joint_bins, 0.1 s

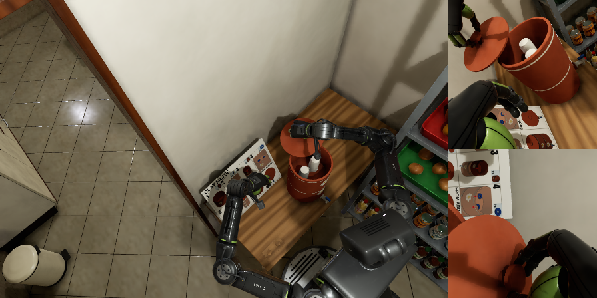R joints 79 51 -54 107 57 -94 -4, 536 -290 409, 20 -51 -84, 81 57 -15, 28, tips 15 24 124, 24 69 126, 5 66 125, -10 43 56, -22 42 51. L joints 86 29 -69 88 104 -76 -30, 486 26 368, 0 0 -100, -3 100 0, 55, tips 15 -12 125, 24 -82 125, 6 -82 125, -10 -40 66, -21 -39 60. Torso joints 470. Base. Camera 138 343 1645, 42 -24 -88, -67 -73 -13

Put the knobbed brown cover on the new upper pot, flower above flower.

133 126 121 144 123 110 152 36 128 128 128 128 128 128 128 128 128 128 128 128 128 128 128 128 128 128 128 128 128 128 148 128 128 128 128 128 128 128 128 128 128 128 128 128 128 128 129 128 128 128
